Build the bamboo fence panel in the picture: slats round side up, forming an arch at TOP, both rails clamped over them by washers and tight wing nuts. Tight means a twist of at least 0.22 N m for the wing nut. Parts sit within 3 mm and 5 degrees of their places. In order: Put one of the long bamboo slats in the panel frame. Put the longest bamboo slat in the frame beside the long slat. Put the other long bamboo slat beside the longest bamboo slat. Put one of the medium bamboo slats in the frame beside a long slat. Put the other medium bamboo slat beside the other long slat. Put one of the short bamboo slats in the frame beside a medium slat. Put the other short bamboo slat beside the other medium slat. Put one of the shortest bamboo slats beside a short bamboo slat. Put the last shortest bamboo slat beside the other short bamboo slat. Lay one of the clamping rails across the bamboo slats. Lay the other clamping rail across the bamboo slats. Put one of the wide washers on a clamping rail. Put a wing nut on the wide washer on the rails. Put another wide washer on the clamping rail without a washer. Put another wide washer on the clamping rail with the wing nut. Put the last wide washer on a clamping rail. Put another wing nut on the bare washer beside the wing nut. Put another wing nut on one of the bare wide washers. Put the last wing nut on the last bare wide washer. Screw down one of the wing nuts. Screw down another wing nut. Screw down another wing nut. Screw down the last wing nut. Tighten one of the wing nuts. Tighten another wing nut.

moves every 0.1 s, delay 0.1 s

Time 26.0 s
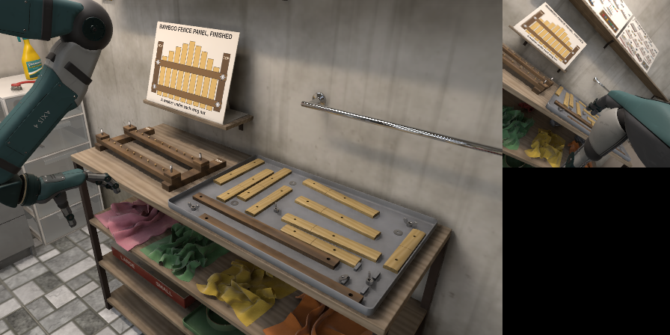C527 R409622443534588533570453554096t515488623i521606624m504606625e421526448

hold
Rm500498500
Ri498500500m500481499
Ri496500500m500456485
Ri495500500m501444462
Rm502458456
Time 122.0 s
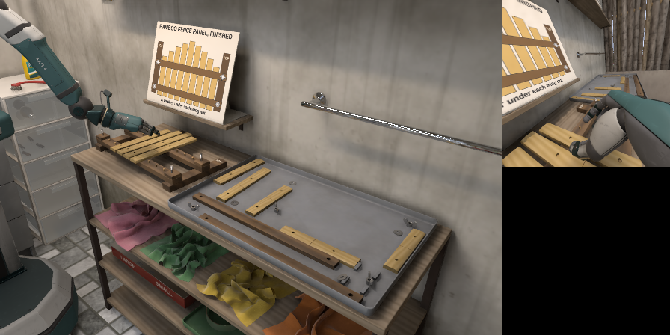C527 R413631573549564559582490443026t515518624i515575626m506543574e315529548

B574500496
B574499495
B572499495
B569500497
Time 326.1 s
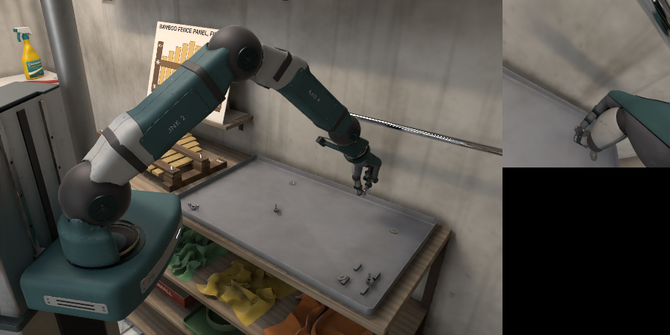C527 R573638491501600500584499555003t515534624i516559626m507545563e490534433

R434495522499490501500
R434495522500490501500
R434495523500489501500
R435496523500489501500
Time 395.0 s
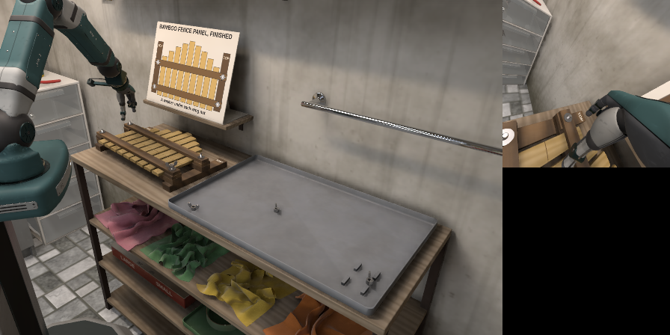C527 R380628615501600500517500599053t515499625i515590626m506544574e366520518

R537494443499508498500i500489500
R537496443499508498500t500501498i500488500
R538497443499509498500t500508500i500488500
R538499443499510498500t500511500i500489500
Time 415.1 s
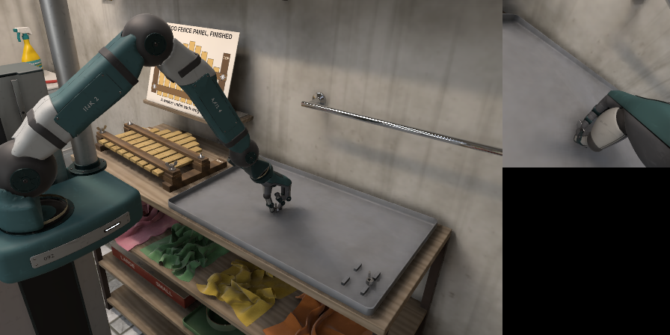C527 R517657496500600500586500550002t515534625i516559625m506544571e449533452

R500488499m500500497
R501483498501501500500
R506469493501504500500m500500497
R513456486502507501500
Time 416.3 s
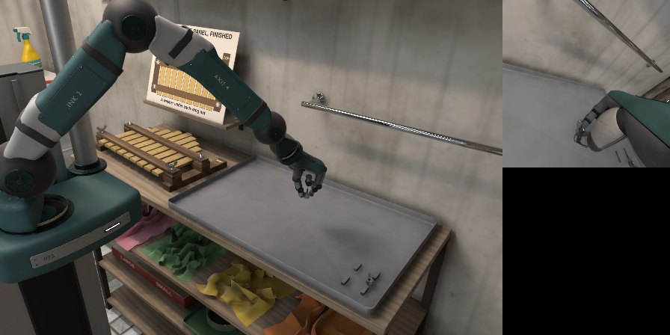C527 R535633476498599512598500519003t515535625i516560625m506545563e446524438

hold
hold
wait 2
B499500500
B495500500
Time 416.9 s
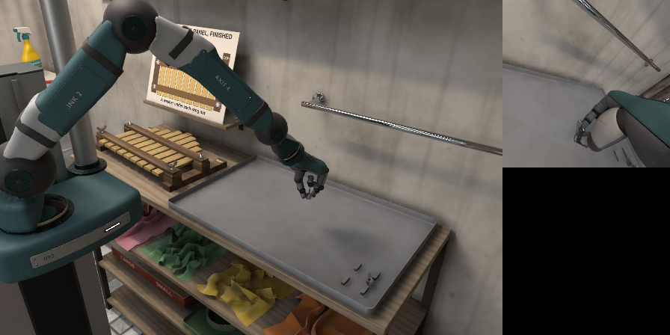C527 R537633475498599512598499518003t515535625i516560625m506545563e446524438

B490500500
B484500501
R499500500 B478500501
B473500501
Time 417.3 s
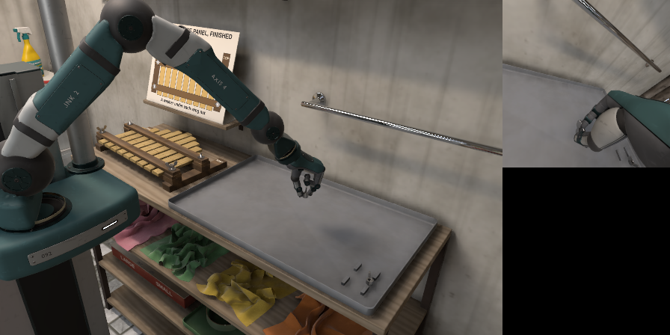C527 R535633477498599512598499518003t515535625i516560625m506545563e443524440

B468500501
B463500502
B457500502
B452500502
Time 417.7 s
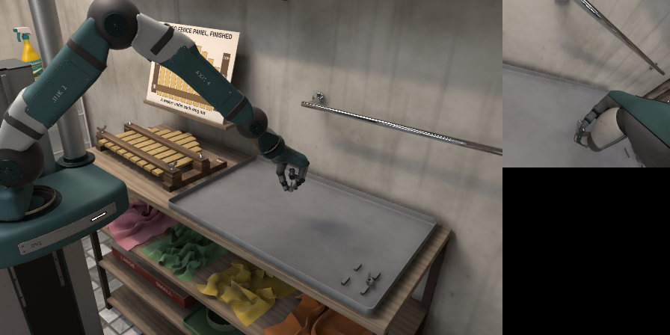C527 R526633485498599512598499518003t515535625i516560625m506545563e434524449

B449500502
B445500502
B440500502
B436500503
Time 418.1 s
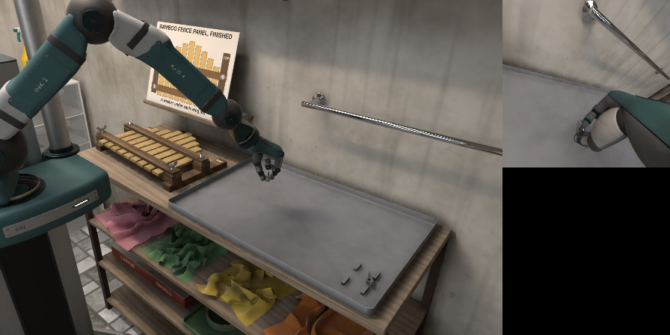C527 R510633499498599512598499519003t515535625i516560625m506545563e418524463

B434500503
Rt502509498 B431500503
B428500503
B426500503
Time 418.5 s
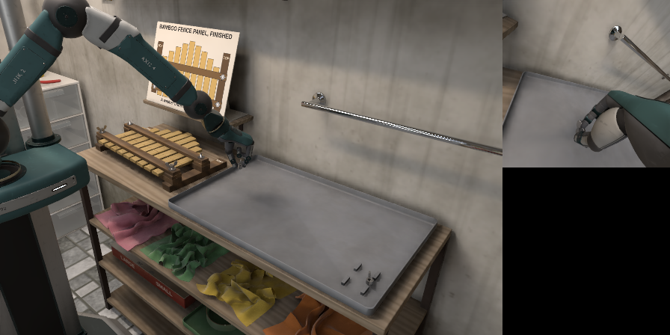C527 R487633520498599512598499519003t515535625i516559625m506545563e397524481

B424500503
B423500503
B422500503
B422500503
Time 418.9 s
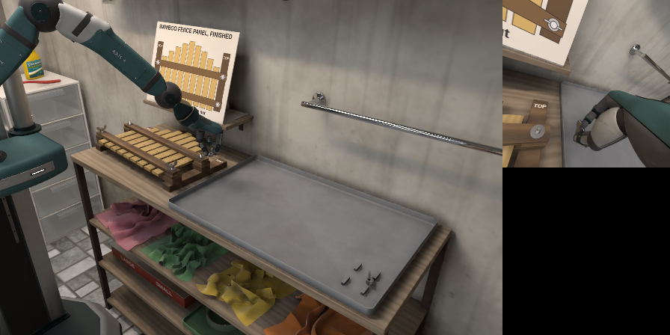C527 R463633541498599512598499520003t516534625i516559625m506545563e373524502

B422499503
B422499503
B423500502
B424500501
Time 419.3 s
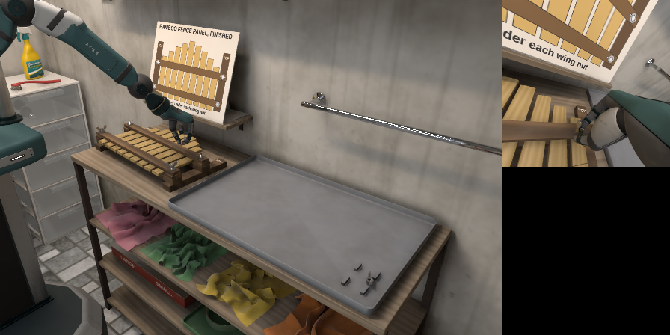C527 R440633561498599512598499521003t516534625i516559625m506545563e348524523

B425500503
B427500503
B429500503
B432500503
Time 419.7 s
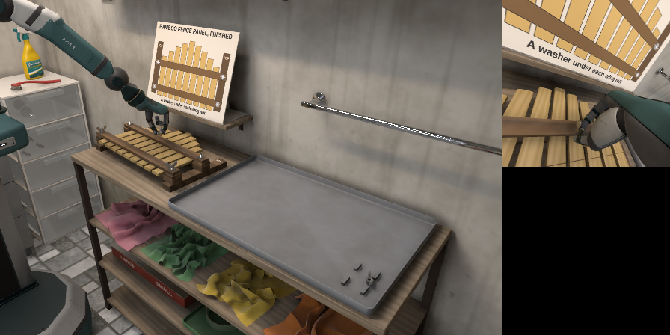C527 R413633584498599512598499522003t516534625i516559625m506545563e324524543

B436500503
B439500502
B443500502
B446500502
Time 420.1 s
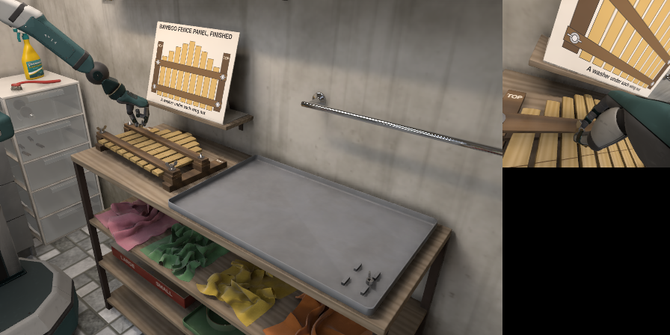C527 R392633602498599512597499522003t516534625i516559625m506545563e303524561

B451500502
B456500502
B460500502
B465500502
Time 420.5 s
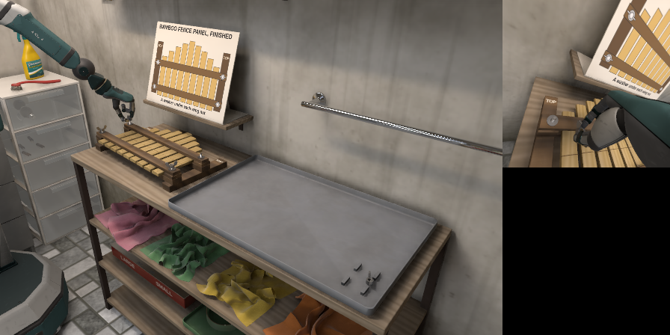C527 R377633614498599512597499523003t516534625i516559625m506545563e287524574

B471500501
B476500501
B482500500
B487500500
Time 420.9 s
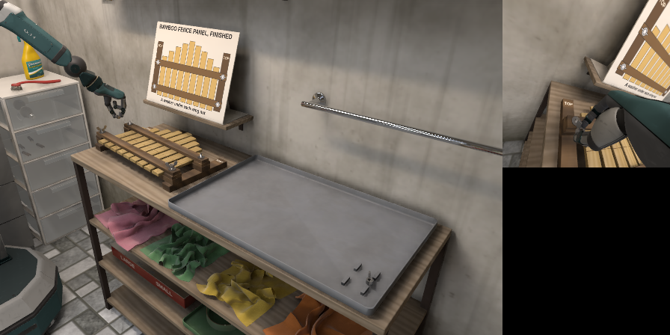C527 R365633624498599512597499523003t516534625i516559625m506545563e277524582

B493500500
hold
hold
hold
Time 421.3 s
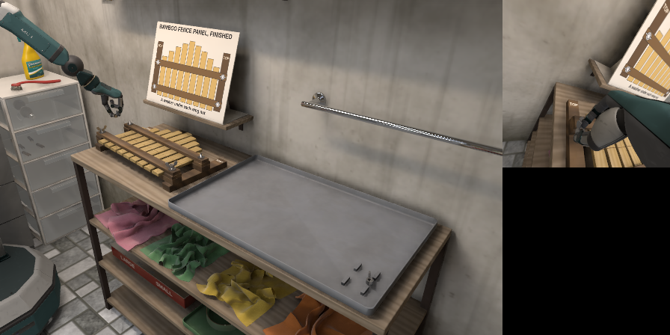C527 R362633627498599512597499523003t516534625i516559625m506545563e274524584

R514499501500501500500
R528498502500502500500
R533499502500502501500
R527500501
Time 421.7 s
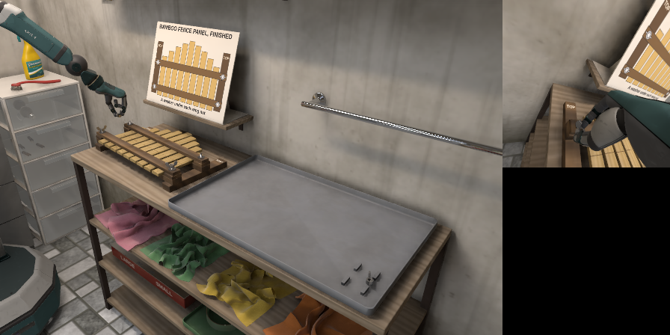C527 R367633627498599512598500522003t516534625i516559625m506545563e277527585

R515504501500501500500
R505509500
R501509500
R500507499
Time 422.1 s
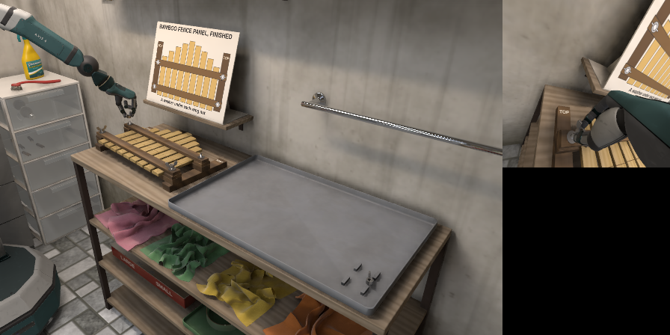C527 R375634628497599512598501521003t516534625i516559625m506545563e281532586

R500503500
hold
R499500501
hold
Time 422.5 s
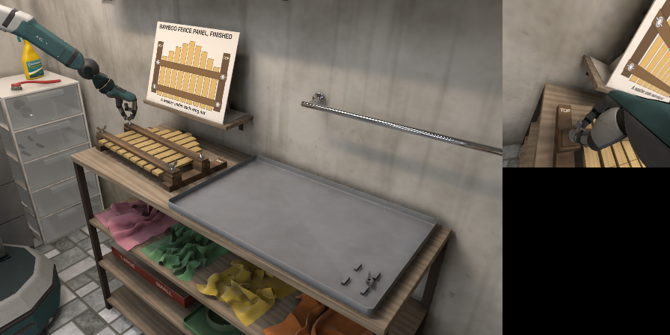C527 R375636628497599512598500521003t516534625i516559625m506545563e282533586

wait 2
R500500500
R500501500500500499500
R500502500
R500502500
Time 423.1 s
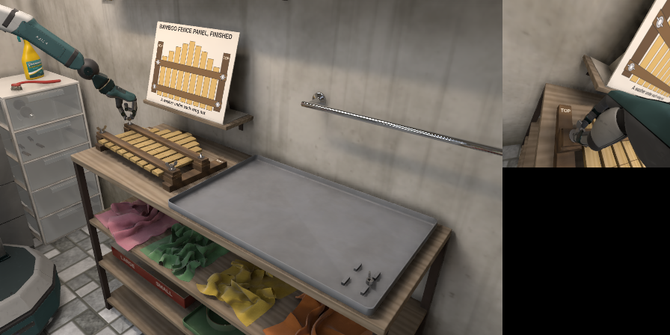C527 R375637628497599512598500521003t516534625i516559625m506545563e282533586

R500502500
R500502500
R500502500
R500502500
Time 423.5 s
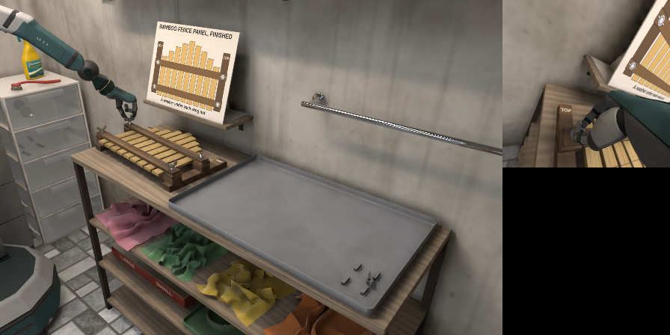C527 R375638628498599512598500521003t516534625i516559625m506545563e282533586

R500502500
R500502500
R500503500
R500503500
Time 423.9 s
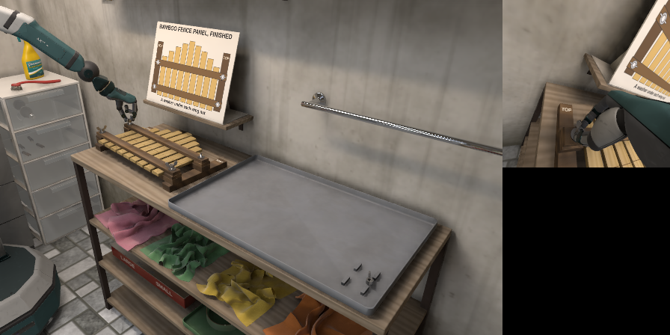C527 R375638628498599512598500521003t516534625i516559625m506545563e283534586

R500503499
R500503499t500508498i500494499
R500502500t500503499i500498499
Rt500499500i500501500
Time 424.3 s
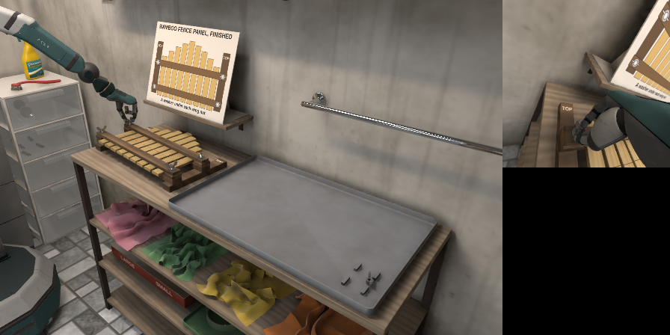C527 R375640628498599512598500521003t517534625i516559625m506545563e283534587

R500502499t500497500i500503500
Rt500495500i500505500
Rt499492499i499508500m500499505
Rt499495499i499504500m500499504
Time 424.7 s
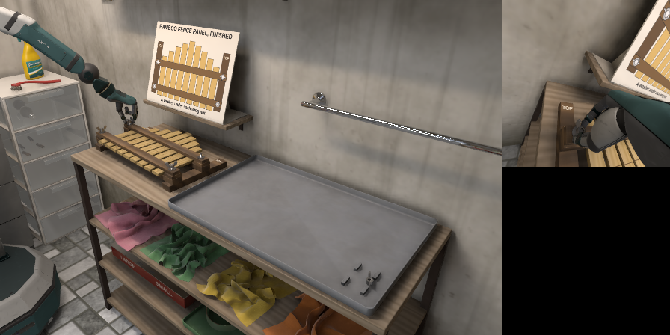C527 R375640628498599512598500521007t516531625i516562626m506545563e283535587

R500499501t499498499m500499508
hold
Rm500501504
Rm500500502
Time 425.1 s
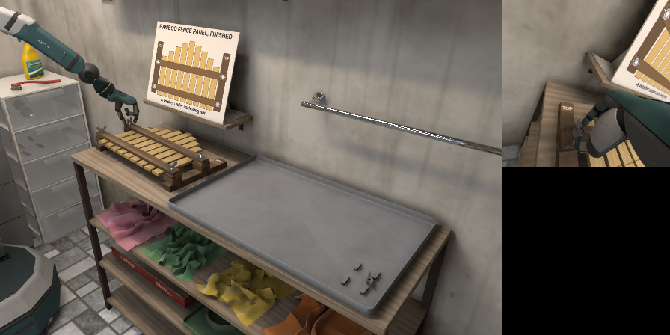C527 R375640628498599512598500521013t515527624i515567626m506543570e283535587

Rm500500502
R500498500m500500502
R500496500m500500502
R499494499
R497489498
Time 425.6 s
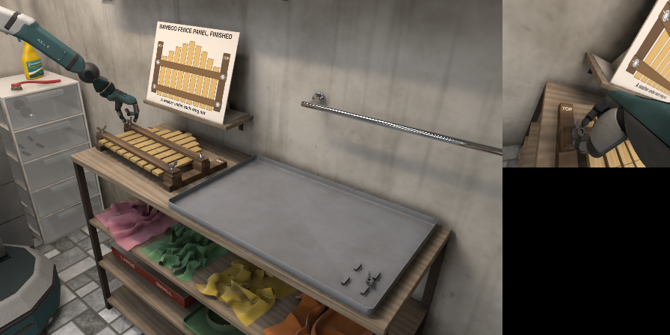C527 R375639628498599512598500521013t515527624i515566626m507543573e283534587

R494483497
R491478497
R490477496
R492482497
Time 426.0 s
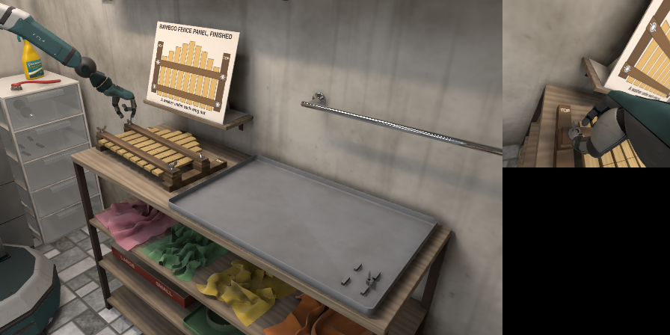C527 R373634627498599512598500521013t515527624i515566626m507543574e280530585

R495488497
R497494499
hold
hold
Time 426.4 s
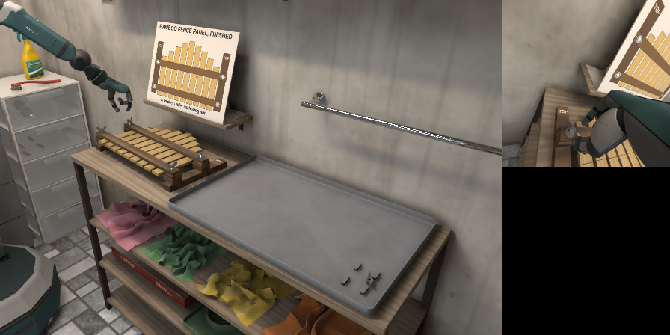C527 R370628626498599512598499521013t515527624i515566626m507543574e276526584

R500500500
R500500499
B503500501
B508500500
B514500500
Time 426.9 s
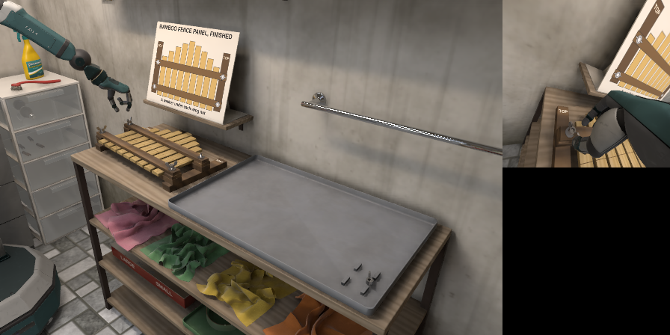C527 R370627626498599512598500521013t515527624i515566626m507543574e276526584

B520500499
B527500499
B533500499
B538500499
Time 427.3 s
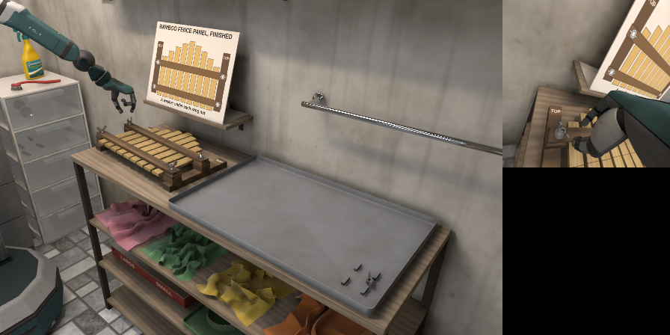C527 R375627622498599512598499521013t515527624i515566626m507543574e282526579

B543500498
B548500498
B554500498
B558500498
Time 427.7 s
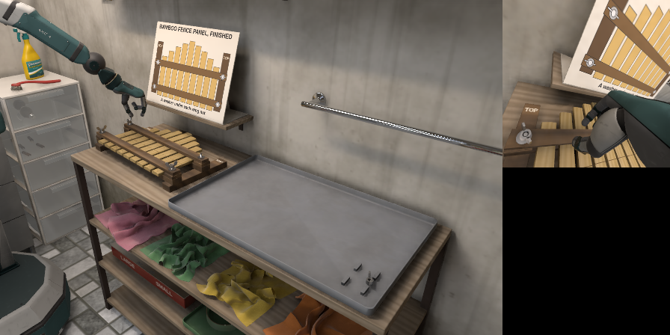C527 R390627609498599512598499520013t515527624i515566626m507543574e296526568

B562500498
B565500498
B569500498
B571500497
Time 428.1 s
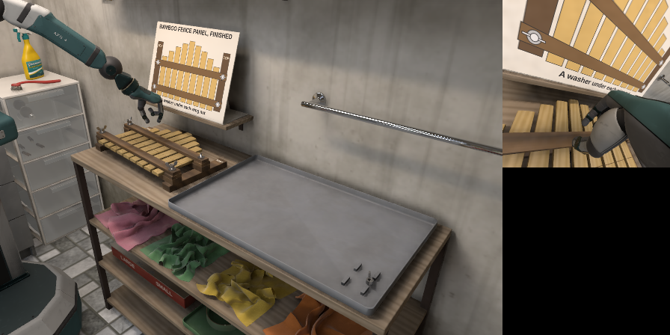C527 R408627595498599512598500520013t515527624i515566626m507543574e316526552

B573500497
B575500497
B577500497
B578500497
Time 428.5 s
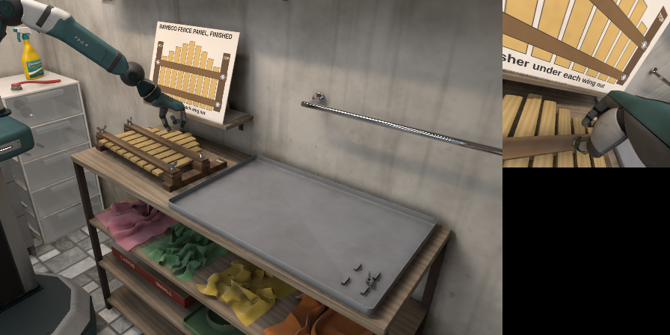C527 R434627573498599512598500519013t515527624i515566626m507543574e339526532

B578500497
B577500497
B577500498
B576500498
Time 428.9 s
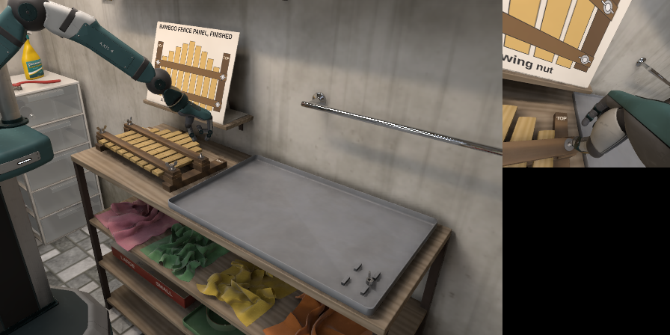C527 R456627554498599512598500519013t515527624i515566626m507543574e364526512

B575499497
B572499497
B570500499
B567500501
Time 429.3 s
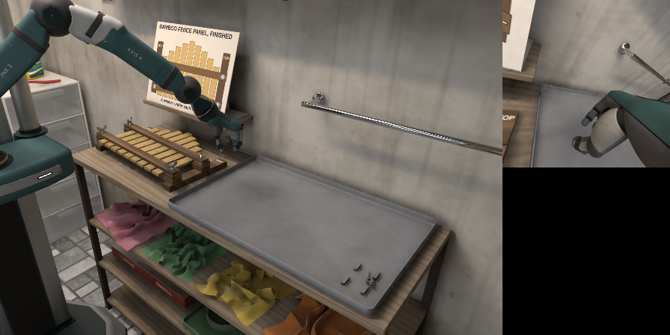C527 R484627530498599512598500517013t515527624i515566626m507543574e388526491

B564500499
B559500498
B555500498
B551500498
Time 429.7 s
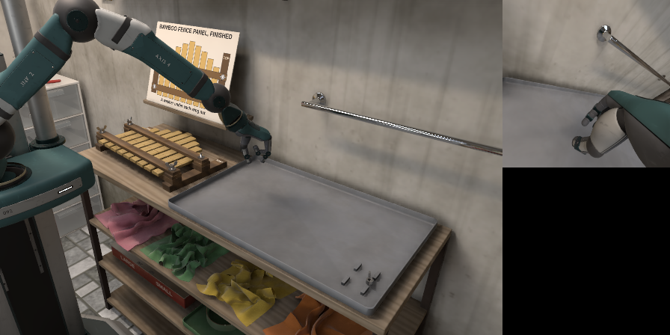C527 R504628513498599512598500517013t515527624i515566626m507543574e409526474

B546500498
B540500498
B535500499
B529500499
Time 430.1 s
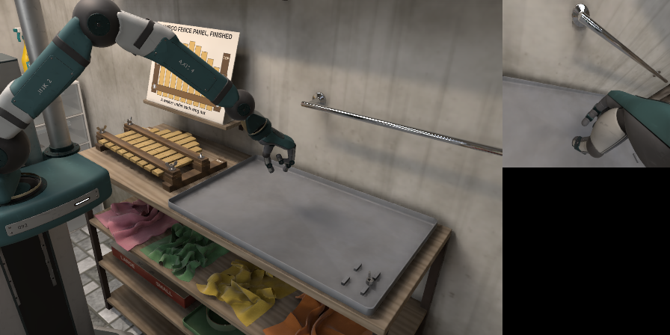C527 R519628499498599512599500517013t515527624i515566626m507543574e424526461

B523500499
B517500499
B511500500
hold
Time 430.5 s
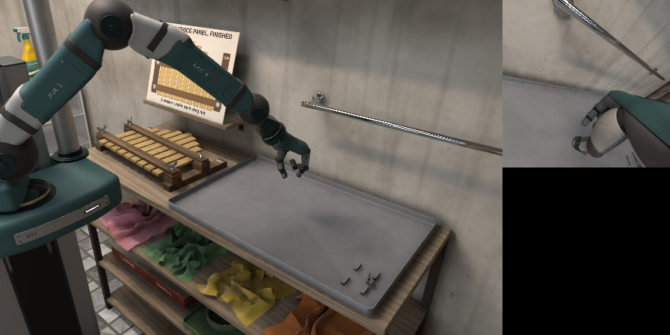C527 R527627492498599512599500517013t515527624i515566626m507543574e431526454

hold
hold
R507500487500503500500
R515501472500506500500
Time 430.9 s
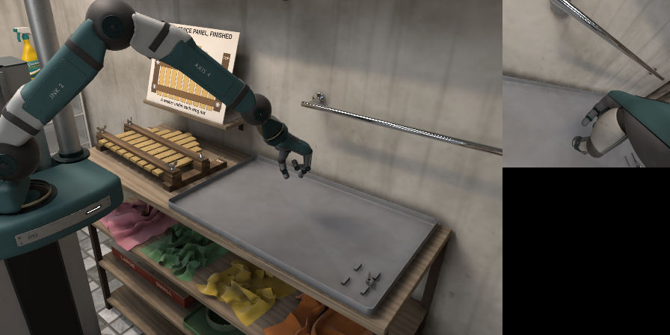C527 R528627492498599512599500517013t515527624i515566626m507543574e432526454

R523502458500508500500
R527503449500510500500
R529504445500511500500
R530505444501511500500
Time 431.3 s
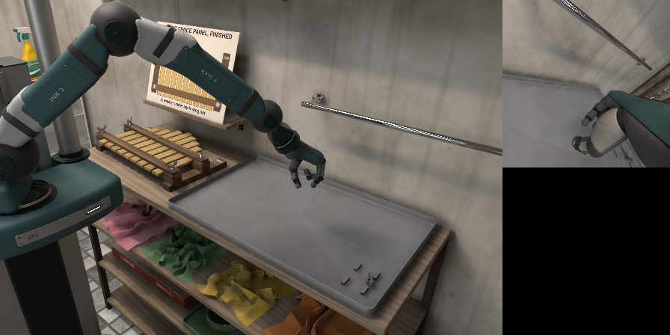C527 R537628477499599512600500506013t515527624i515566626m507543574e436528448

R530506444500510500500
R530509444500510500500
R529511443500510499500
R529514443500510499500
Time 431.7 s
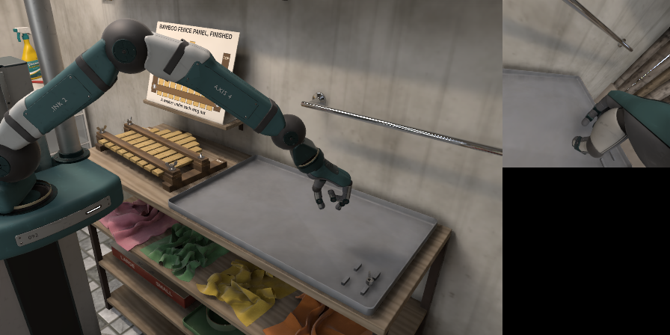C527 R549631455501599513600501491013t515527624i515566626m507543574e443535440

R528518445500509499500
R527522448500508499500
R522526457500507499500
R516528467500505499500
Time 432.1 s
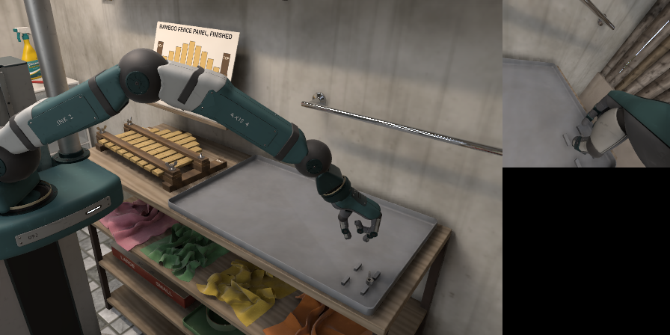C527 R561638433503599513598500478013t515527624i515566626m507543574e451548432

R510526480500503499500
R505521489
R502512496
hold
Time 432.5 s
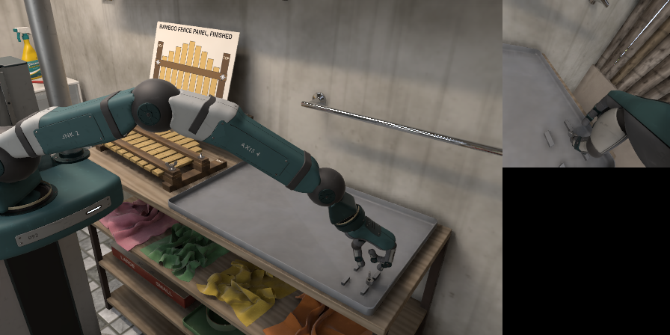C527 R566648424504599514596500473013t515527624i515566626m507543574e456559428

hold
R499500500
R500501500
R500507500
R500514499500500501500
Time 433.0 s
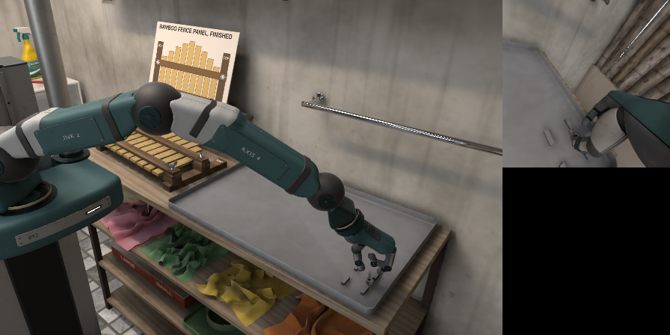C527 R566650423504599513596499473013t515527624i515566626m507543574e456560427

R500516499
R500514499
R500510500
R500506500
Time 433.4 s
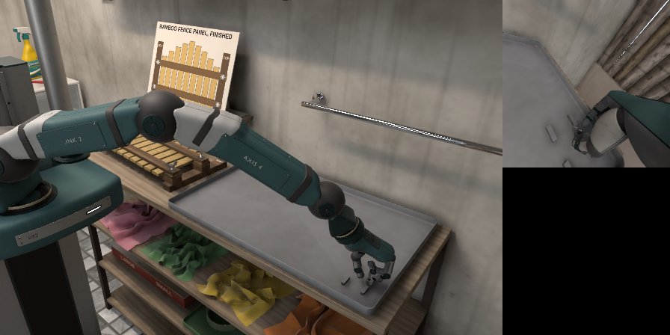C527 R566655423503599513596501473013t515527624i515566626m507543574e457564427

R500503500
hold
hold
Rt500504500i500495500
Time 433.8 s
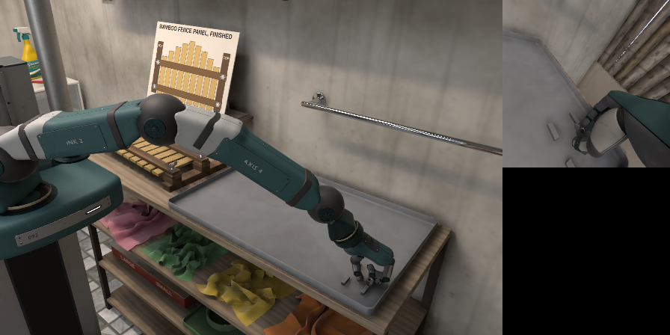C527 R566657423503599513596500473013t515527624i515566626m507543574e458565427

R500501499
Ri500494500
Rt500503501i501494500
Rt500503501i501494500
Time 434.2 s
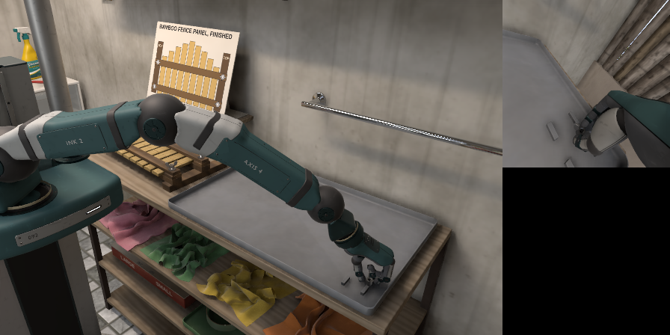C527 R567657423504599513596500473007t515530624i515562626m507543574e458565427

Rt500504500i501493499
Rt500502499i500497499
R500502501t500506498i501494498m500500499
Rt500509497i501491497m500500497
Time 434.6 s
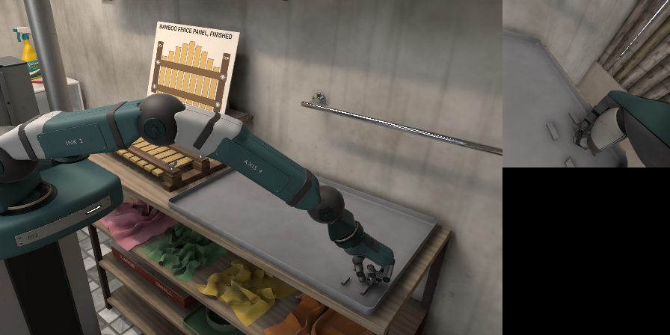C527 R566657423503599513596500473005t515532625i516559626m507543574e458565427

hold
Rt501509498m500500497
Rt502508498m500500497
R499500500
